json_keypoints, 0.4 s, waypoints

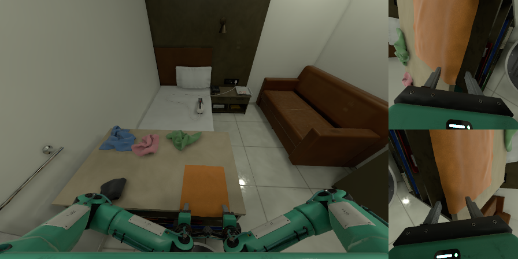R 323 -143 802, 70 -3 -71, 71 -3 71, 61. L 330 38 804, 71 -2 -71, -71 3 -71, 61. Base. Head 0 42. Camera 137 -1 1520, 74 0 -67, 0 -100 0
{"right": {"points": [238.3, -139.4, 887.3, 294.0, -141.6, 773.6, 351.6, -144.0, 830.9]}, "left": {"points": [245.4, 40.4, 888.7, 301.5, 39.4, 775.2, 358.5, 36.9, 832.0]}, "base": [0.0, 0.0, 0.000], "head": [0.001, 0.734]}

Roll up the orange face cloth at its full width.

{"right": {"points": [251.2, -139.6, 887.2, 311.7, -141.7, 777.8, 361.0, -143.9, 827.4]}, "left": {"points": [258.2, 40.0, 887.9, 319.0, 38.6, 778.9, 367.4, 36.5, 827.6]}, "head": [0.003, 0.734]}
